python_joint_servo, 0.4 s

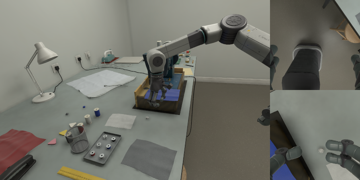R joints 20 118 -23 83 -58 75 136, 505 -639 874, -1 1 -100, 89 45 -1, 37, tips 0 -30 133, 12 25 130, -12 25 130. L joints 136 2 -75 77 114 -109 173, 557 -96 1106, 0 0 -100, 0 -100 0, 126, tips 0 75 145, 12 -74 147, -12 -74 147. Torso joints 106. Camera 838 -59 1290, -31 -84 -44, -92 39 -11
right.servo_j([0.346, 2.065, -0.397, 1.444, -1.011, 1.311, 2.369])
right.gripper.move(0.037)
right.move_thumb(0.000, -0.030, 0.133)
right.move_index(0.012, 0.025, 0.130)
right.move_middle(-0.012, 0.025, 0.130)
left.servo_j([2.377, 0.035, -1.317, 1.351, 1.997, -1.909, 3.022])
left.gripper.move(0.126)
left.move_thumb(0.000, 0.075, 0.145)
left.move_index(0.012, -0.074, 0.147)
left.move_middle(-0.012, -0.074, 0.147)
torso.move(0.106)

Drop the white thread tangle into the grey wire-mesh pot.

right.servo_j([-0.091, 2.011, -0.130, 1.182, -0.946, 1.236, 2.407])
right.gripper.move(0.035)
right.move_thumb(0.000, -0.027, 0.129)
right.move_index(0.012, 0.026, 0.130)
right.move_middle(-0.012, 0.026, 0.130)
left.servo_j([2.377, 0.037, -1.316, 1.353, 1.998, -1.910, 3.023])
